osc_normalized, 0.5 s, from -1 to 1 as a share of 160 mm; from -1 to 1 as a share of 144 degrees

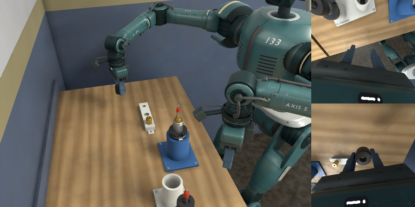R 512 -331 114, 0 0 -100, -4 -100 0, 42. L 432 261 223, 0 0 -100, -73 -69 0, 47. Base. Camera 815 621 761, -36 -72 -59, -89 46 -3

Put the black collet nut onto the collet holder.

[-0.134, 0.613, 0.332, -0.001, -0.001, 0.122, 0.41, 0.000, 0.000, 0.000, 0.000, 0.000, 0.000, 0.15, 0.000, 0.000, 0.000]
